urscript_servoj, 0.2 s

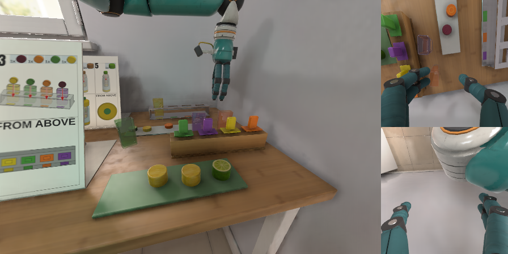R joints 162 -4 48 134 22 103 -7, 132 -310 431, 20 -9 -97, 44 90 1, 126, tips 0 -75 146, 12 74 147, -12 74 147. L joints 91 85 -63 102 -87 92 91, 495 360 142, -1 7 -100, 63 78 5, 55, tips 0 36 146, 12 -35 146, -12 -36 147. Torso joints 407. Base. Head 52 24. Camera 157 72 210, 57 72 -41, 78 -62 0
servoj([2.8209, -0.0645, 0.8388, 2.3424, 0.3809, 1.8016, -0.1155]) # right
rq_move(0) # right
set_thumb([0.000, -0.075, 0.146]) # right
set_index([0.012, 0.074, 0.147]) # right
set_middle([-0.012, 0.074, 0.147]) # right
servoj([1.5882, 1.4917, -1.0985, 1.7871, -1.5114, 1.5988, 1.5800]) # left
rq_move(144) # left
set_thumb([0.000, 0.036, 0.146]) # left
set_index([0.012, -0.035, 0.146]) # left
set_middle([-0.012, -0.036, 0.147]) # left
set_torso([0.407])
set_base([0.000, 0.000, 0.0000])
set_head([0.9002, 0.4184])

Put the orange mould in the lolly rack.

servoj([2.8214, -0.0655, 0.8378, 2.3424, 0.3796, 1.8019, -0.1156]) # right
servoj([1.5659, 1.4464, -1.0891, 1.7919, -1.5065, 1.5374, 1.7161]) # left
rq_move(143) # left
set_thumb([0.000, 0.037, 0.146]) # left
set_index([0.012, -0.036, 0.147]) # left
set_middle([-0.012, -0.035, 0.147]) # left
set_base([0.000, 0.000, 0.0004])
